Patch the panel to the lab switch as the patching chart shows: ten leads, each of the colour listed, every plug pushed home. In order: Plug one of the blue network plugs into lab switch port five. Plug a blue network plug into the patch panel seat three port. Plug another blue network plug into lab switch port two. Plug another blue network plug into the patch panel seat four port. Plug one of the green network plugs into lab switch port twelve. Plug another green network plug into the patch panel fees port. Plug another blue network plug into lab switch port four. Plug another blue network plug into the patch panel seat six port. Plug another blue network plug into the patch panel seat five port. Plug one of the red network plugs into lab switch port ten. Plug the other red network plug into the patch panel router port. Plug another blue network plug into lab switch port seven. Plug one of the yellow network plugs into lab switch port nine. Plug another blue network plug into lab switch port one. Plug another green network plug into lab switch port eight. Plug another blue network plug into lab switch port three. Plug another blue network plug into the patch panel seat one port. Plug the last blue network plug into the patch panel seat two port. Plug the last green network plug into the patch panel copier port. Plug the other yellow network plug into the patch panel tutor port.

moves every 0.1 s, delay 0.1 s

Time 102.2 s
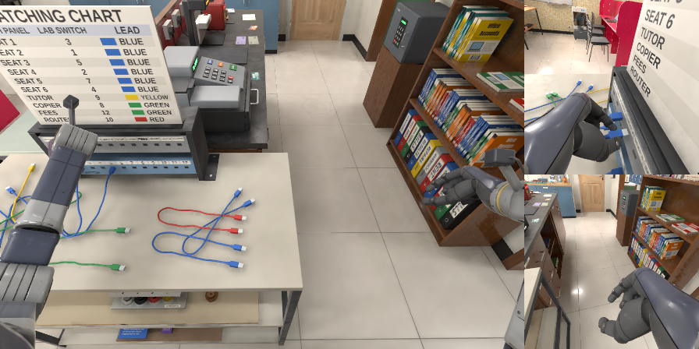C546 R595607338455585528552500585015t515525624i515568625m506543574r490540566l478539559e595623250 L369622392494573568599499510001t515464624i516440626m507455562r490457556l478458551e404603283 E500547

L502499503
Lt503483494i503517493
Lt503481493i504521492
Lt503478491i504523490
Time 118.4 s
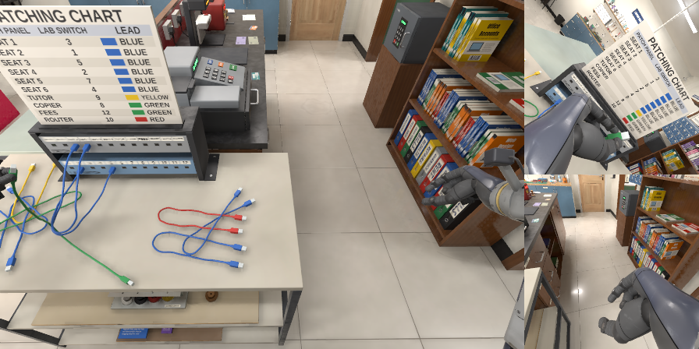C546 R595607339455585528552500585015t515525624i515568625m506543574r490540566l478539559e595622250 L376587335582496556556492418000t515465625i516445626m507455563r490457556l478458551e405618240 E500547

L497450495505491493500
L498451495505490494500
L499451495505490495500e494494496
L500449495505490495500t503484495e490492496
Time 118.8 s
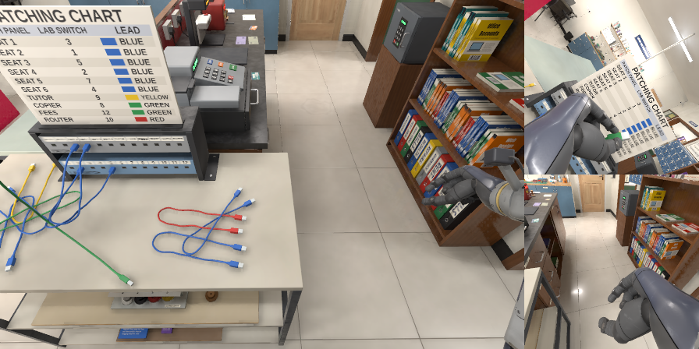C546 R595607339455585528552500585015t515525624i515568625m506543574r490540566l478539559e595622250 L374565334573485567567492426000t515465625i516445626m507455563r490457556l478458551e405618240 E500547

L500449495505490494500e488490498
L499450495506490494500e487489499
L499450494506491495500e486486499
L500450493506491495500e484483500
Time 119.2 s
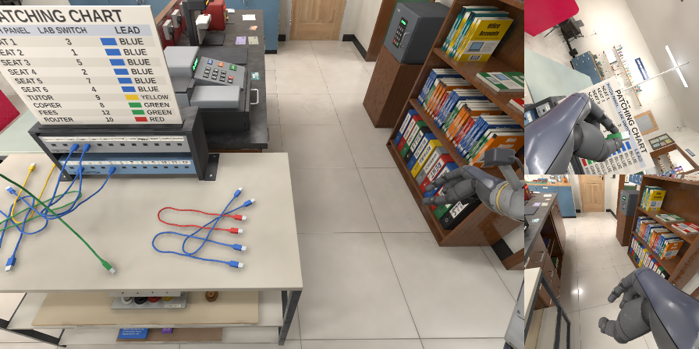C546 R595607339455585528552500585015t515525624i515568625m506543574r490540566l478539559e595622250 L373542333560474575576492436000t515466625i516446626m507455563r490457556l478458551e399614238 E500547

L500448494506490495500e482480500
L500448495507490496500e480477502
L499450497507491496500
L498453498506491496500
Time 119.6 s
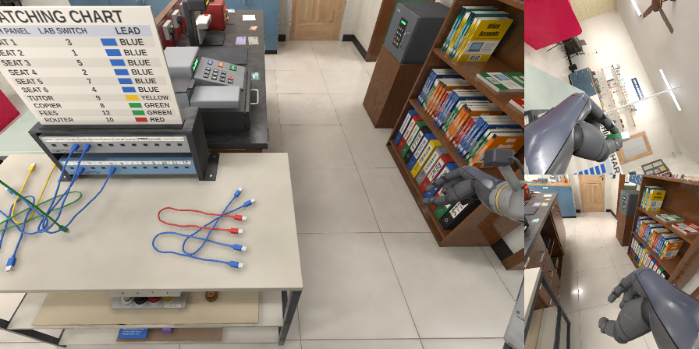C546 R595608339455585528552500585015t515525624i515568625m506543574r490540566l478539559e595623250 L373522331549465580584492446000t515466625i516446626m507455563r490457556l478458551e391605238 E500547

L499457498506491496500t503484495
L500467498505493497500
L500478498503496498500e492486506
L499488498
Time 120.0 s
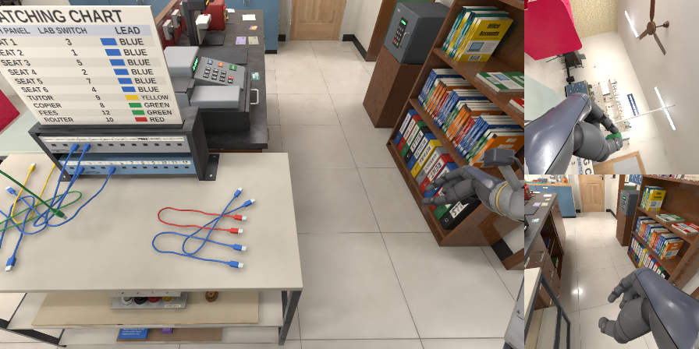C546 R595608339455585528552500585015t515525624i515568625m506543574r490540566l478539559e595623250 L372503331536456582589492456000t515466625i516446626m507455563r490457556l478458551e385595243 E500547

L499496498501499499500
hold
hold
hold
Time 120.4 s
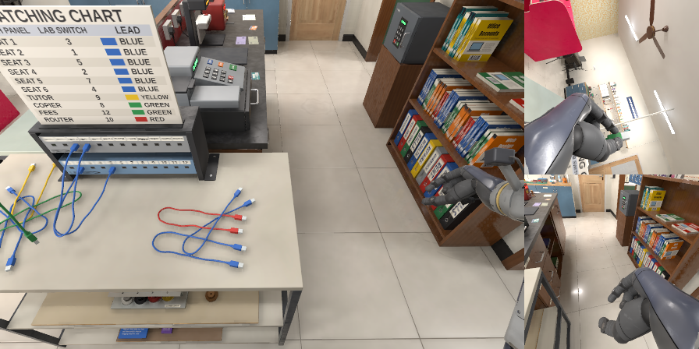C546 R595607339455585528552500585015t515525624i515568625m506543574r490540566l478539559e595622250 L371501331535454582590492457000t516466625i516446626m507455563r490457556l478458551e383592244 E500547

hold
hold
hold
hold
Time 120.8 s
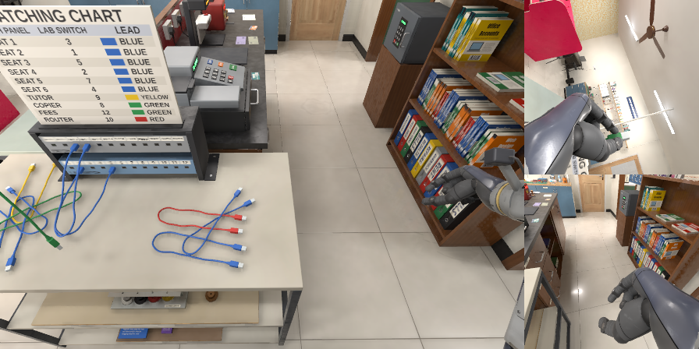C546 R595607339455585528552500585015t515525624i515568625m506543574r490540566l478539559e595622250 L371501331535454582590492457000t516466625i516446626m507455563r490457556l478458551e383593244 E500547

hold
hold
hold
hold
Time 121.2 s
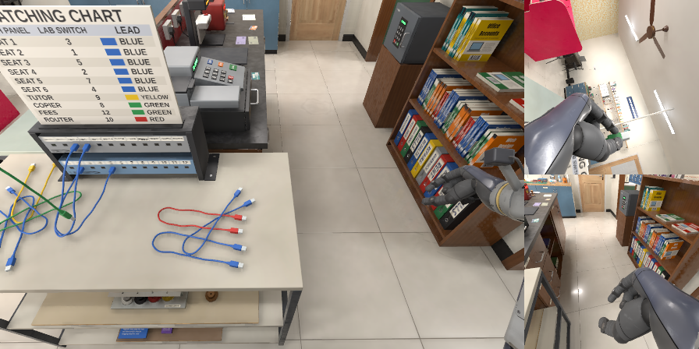C546 R595607339455585528552500585015t515525624i515568625m506543574r490540566l478539559e595622250 L371501331535454582590492457000t516466625i516446626m507455563r490457556l478458551e383593244 E500547

hold
hold
hold
hold
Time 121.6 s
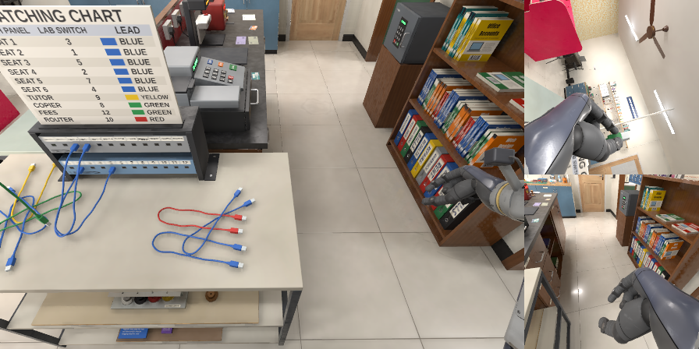C546 R595607339455585528552500585015t515525624i515568625m506543574r490540566l478539559e595622250 L371501331535454582590492457000t516466625i516446626m507455563r490457556l478458551e383593244 E500547

hold
hold
hold
hold
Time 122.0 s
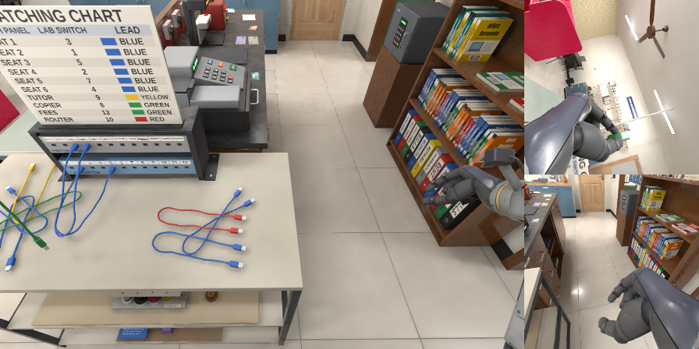C546 R595607339455585528552500585015t515525624i515568625m506543574r490540566l478539559e595622250 L371501331535454582590492457000t516466625i516445626m507455563r490457556l478458551e383593244 E500547

hold
hold
hold
L507500503499499500500
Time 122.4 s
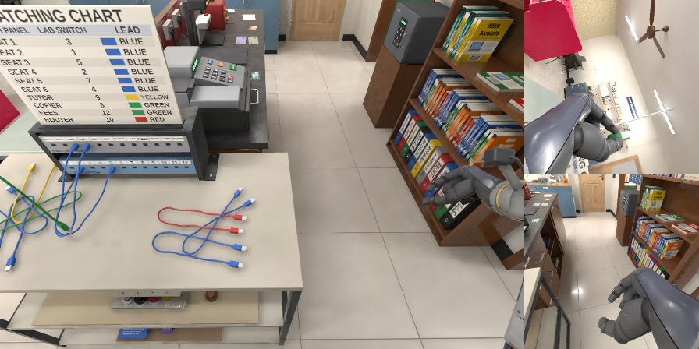C546 R595607339455585528552500585015t515525624i515568625m506543574r490540566l478539559e595622250 L371501331535454582590492457001t516466625i516445626m507455563r490457556l478458551e383593244 E500547

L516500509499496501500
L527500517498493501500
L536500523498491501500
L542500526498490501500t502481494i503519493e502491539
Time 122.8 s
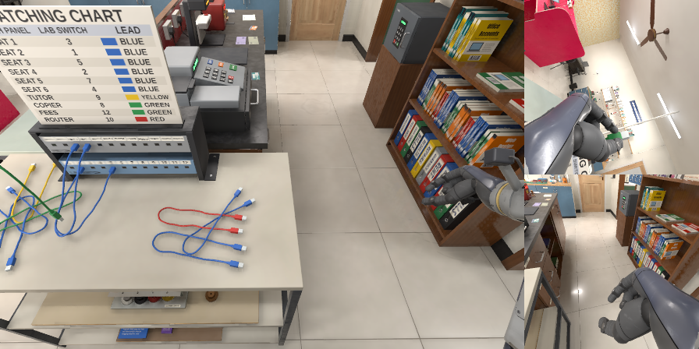C546 R595607339455585528553500585015t515525624i515568625m506543574r490540566l478539559e595622251 L379501337529457585593492464002t516467625i516444627m507455563r490457556l478458551e384592249 E500547

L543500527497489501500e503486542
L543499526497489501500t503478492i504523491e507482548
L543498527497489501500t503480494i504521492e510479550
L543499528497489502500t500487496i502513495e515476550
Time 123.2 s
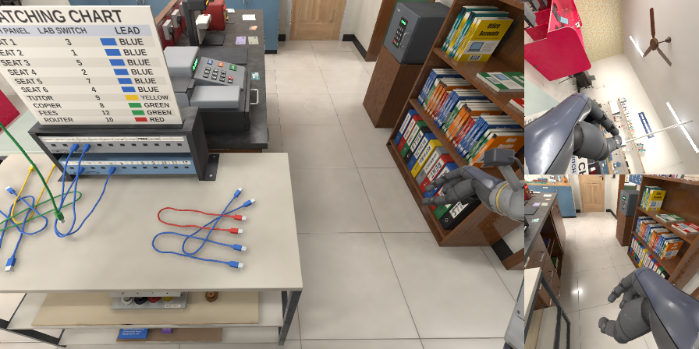C546 R595608338455585528552500585015t515525624i515568625m506543574r490540566l478539559e595622250 L397502349516461591598492479000t516460624i517451625m507455563r490457556l478458551e385587267 E500547

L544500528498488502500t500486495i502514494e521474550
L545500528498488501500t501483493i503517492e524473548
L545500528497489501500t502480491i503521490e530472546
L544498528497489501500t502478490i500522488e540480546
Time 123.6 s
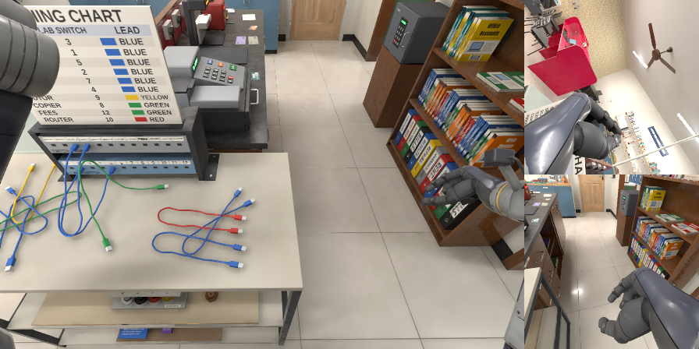C546 R595608338455585528553500585015t515525624i515568625m506543574r490540566l478539559e594623250 L414502361502464593600493495000t516459624i522451625m507455563r490457556l478458551e393576289 E500547

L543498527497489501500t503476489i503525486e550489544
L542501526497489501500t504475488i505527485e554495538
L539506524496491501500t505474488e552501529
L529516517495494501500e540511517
